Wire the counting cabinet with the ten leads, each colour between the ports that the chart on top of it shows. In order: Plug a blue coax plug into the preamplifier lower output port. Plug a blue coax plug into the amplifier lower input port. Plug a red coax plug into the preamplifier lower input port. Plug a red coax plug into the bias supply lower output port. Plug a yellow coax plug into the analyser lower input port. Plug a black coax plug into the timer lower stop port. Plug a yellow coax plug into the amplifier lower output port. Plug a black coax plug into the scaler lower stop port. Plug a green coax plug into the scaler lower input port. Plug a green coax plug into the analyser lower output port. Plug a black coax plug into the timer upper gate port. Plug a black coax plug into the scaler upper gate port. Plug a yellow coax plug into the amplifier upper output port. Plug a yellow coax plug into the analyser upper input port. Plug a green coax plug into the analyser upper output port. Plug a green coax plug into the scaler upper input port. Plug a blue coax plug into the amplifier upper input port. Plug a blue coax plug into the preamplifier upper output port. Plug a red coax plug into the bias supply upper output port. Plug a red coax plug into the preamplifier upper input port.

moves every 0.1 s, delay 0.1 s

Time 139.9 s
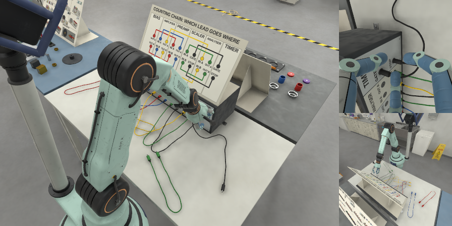C546 R541694424538587531409542492030t500477647i520512646m480512647e479577359

R518508476491528508500
R518508476491530507500
R518509476490530506500
R517509476490530505500
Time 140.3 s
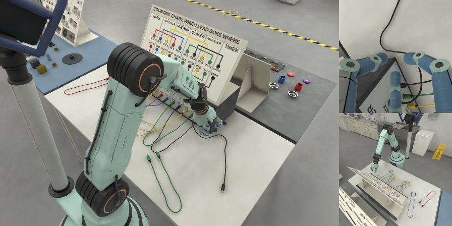C546 R549698413534594503409532527030t500477647i520512646m480512647e485581364

R516509476490530504500
R515509476490529503500
R514509476490529502500
R513509477490529502500
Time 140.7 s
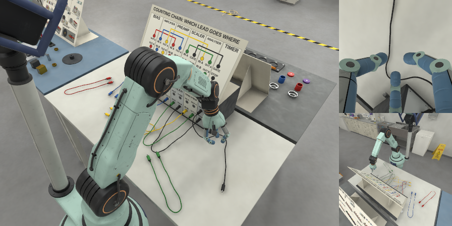C546 R556702401524594476427534560030t500477647i520512646m480512647e494588370

R513510476489530501500
R513510476488530500500
R512510477488530500500
R510510478488529499500
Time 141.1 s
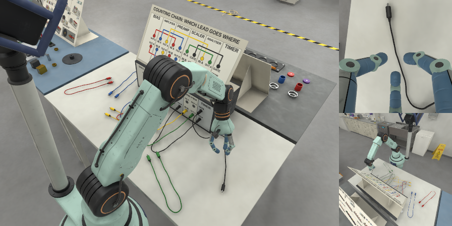C546 R561705390506588454459545580030t500477647i520512646m480512647e505599375

R509512479486528498500
R507513482485527497500
R504514486483526496500
R502516490481524495500
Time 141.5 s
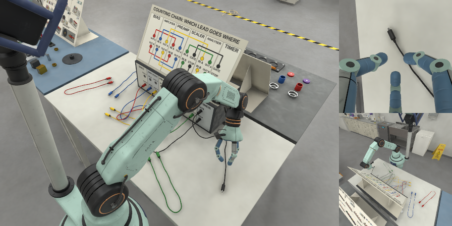C546 R563710381485577438496562578030t500477647i520512646m480512647e516614379

R500518494481520495500
R498518498483515495500
R499516500488509497500
R500513500493504499500
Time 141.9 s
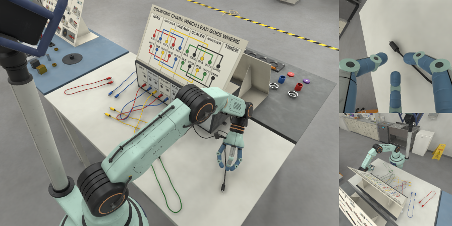C546 R563717379471560425520580557030t500477647i520512646m480512647e523632383

R500507500
hold
hold
hold
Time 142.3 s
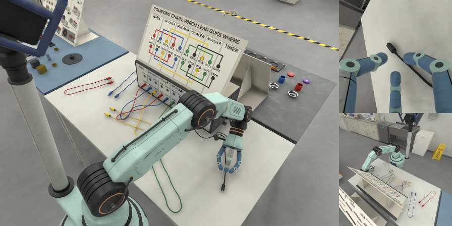C546 R563719379470557424521582553030t500477647i520512646m480512647e523635384

R498503487t500504499i497498499m503498499
R495507474499500501500t500512495i486492493m514492493
R495509475498499501500t500505498i495497498m505497498
R496511482t500512495i486492493m514492493
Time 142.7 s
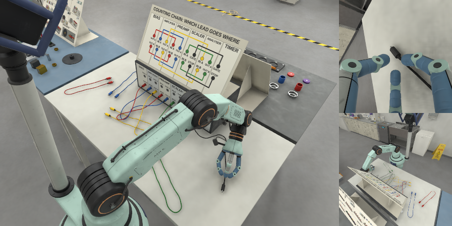C546 R561722371470556423520583552012t500485644i511507643m488507643e524632381

R498512489499499500500t500499501i502501502m498501502
R499511493499500500500t500506498i493496497m508496497
R499510496t500492504i509505505m491505505
R499507498
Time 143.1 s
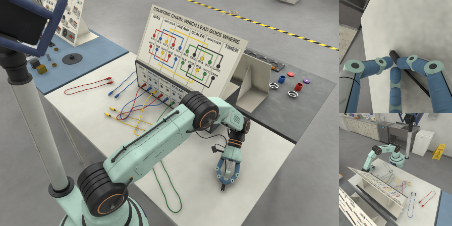C546 R560727367470555422520584551005t500488643i509505642m492505642e525634381

R500504500
Ri506504503m495504503
Ri505505503m495505503
Ri505506503m495506503
Ri490497499m510497499
Ri481492488m519492490
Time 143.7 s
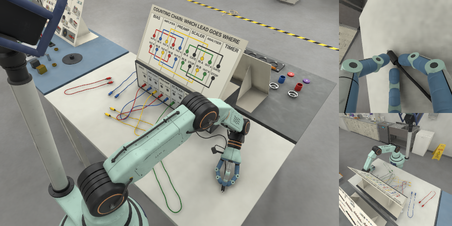C546 R560727367470555422520584551018t500481647i514506645m486506645e525634381

Rm518492489
Ri486494490m513494491
Ri488499494m511499494
Ri489501495
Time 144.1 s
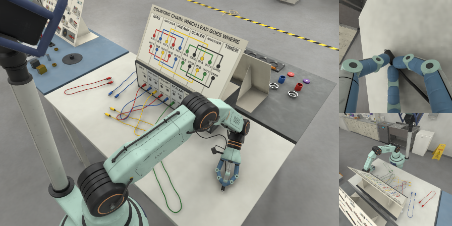C546 R560728367470555422520584551008t500481647i508499641m492500642e526634381

hold
hold
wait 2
Ri482494487m517494487
Rm518494487
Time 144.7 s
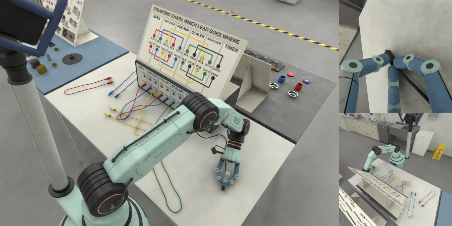C546 R560728367470555422520584551008t500481647i508500642m492501642e526634381

hold
Ri483498489m517497489
Rm517498490
Ri484499490
hold
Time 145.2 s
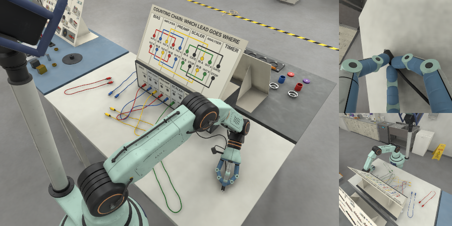C546 R560728367470555422520584551008t500480647i508498640m492498641e526634381

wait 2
R499490499500499500500
R498480499502497500500
R496475498506489500500
R494476498510481500500
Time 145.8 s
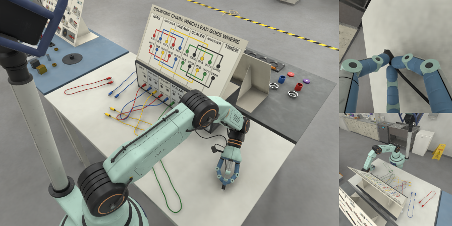C546 R560722367473557422518582554008t500480647i508498640m492498641e522625380

R491480502512475500500
R489487507511472500500
R487493514508470501500
R485496521505469501500
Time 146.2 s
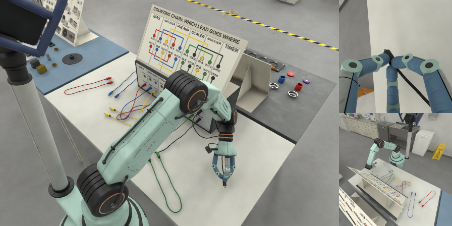C546 R557715369503569428493572569008t500480647i508498640m492498641e508605378

R483497527503468500500
R481495530501468499500
R480492532500469499500
R480489534500469498500
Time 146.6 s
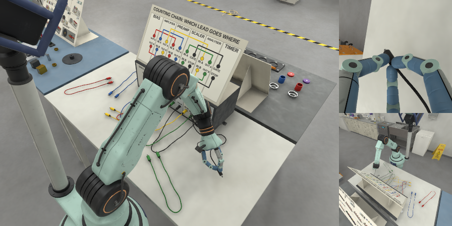C546 R550714381536571440461570560008t500480647i508498640m492498641e494596381

R480487534500469498500
R480485535500468498500
R479484536500469497500
R477484538500469497500
